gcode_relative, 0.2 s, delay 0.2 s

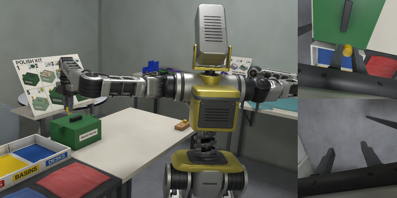R 271 -287 163, 0 0 -100, 42 91 0, 60. L 146 624 191, 0 0 -100, -59 -81 0, 21. Base. Camera -1132 303 610, 96 -4 -27, -3 -100 4

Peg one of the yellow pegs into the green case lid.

T2 G91 G1 X-8.5 Y10.7 Z-7.5 A0.0 B0.0 C0.0 S9.5
